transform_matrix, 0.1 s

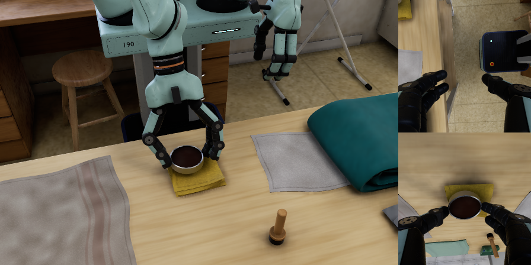R 698 -127 50, 42 5 -91, 6 100 8, 71, tips 0 -44 177, 15 44 179, -15 56 178. L 491 134 103, 0 -19 -98, -100 0 0, 71, tips 0 48 177, 15 -46 178, -15 -46 178. Camera 1260 -251 630, -72 19 -67, 27 96 0
right matrix: -0.907 0.055 0.418 0.698 0.085 0.995 0.053 -0.127 -0.413 0.083 -0.907 0.050; gripper: 0.071; thumb: 0.000 -0.044 0.177; index: 0.015 0.044 0.179; middle: -0.015 0.056 0.178
left matrix: 0.004 -1.000 -0.001 0.491 -0.982 -0.004 -0.188 0.134 0.188 0.002 -0.982 0.103; gripper: 0.071; thumb: 0.000 0.048 0.177; index: 0.015 -0.046 0.178; middle: -0.015 -0.046 0.178

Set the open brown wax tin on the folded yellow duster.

right matrix: -0.906 0.055 0.419 0.699 0.085 0.995 0.053 -0.128 -0.414 0.083 -0.906 0.039; gripper: 0.056; thumb: 0.000 -0.037 0.176; index: 0.014 0.036 0.179; middle: -0.015 0.057 0.178
left matrix: 0.004 -1.000 -0.002 0.491 -0.982 -0.004 -0.188 0.134 0.188 0.003 -0.982 0.103; gripper: 0.072; index: 0.015 -0.047 0.178
